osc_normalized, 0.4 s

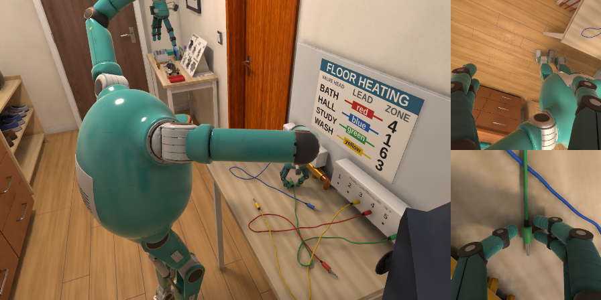R 475 -300 16, 0 0 -100, -75 66 0, 21, tips 0 -20 145, 12 18 146, -12 19 146. L 298 310 518, 0 0 -100, 0 -100 0, 126, tips 0 75 145, 12 -74 147, -12 -74 147. Base. Camera -294 -835 786, 51 66 -55, 78 -63 -3

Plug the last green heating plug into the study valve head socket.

[0.000, 0.000, 0.000, 0.000, 0.000, 0.000, 1.00, 0.000, 0.032, 0.000, 0.000, -0.035, -0.002, 0.000, -0.038, 0.000, 0.000, 0.000, 0.000, 0.000, 0.000, 0.000, -1.00, 0.000, 0.000, 0.000, 0.000, 0.000, 0.000, 0.000, 0.000, 0.000, 0.000, 0.000, 0.000]
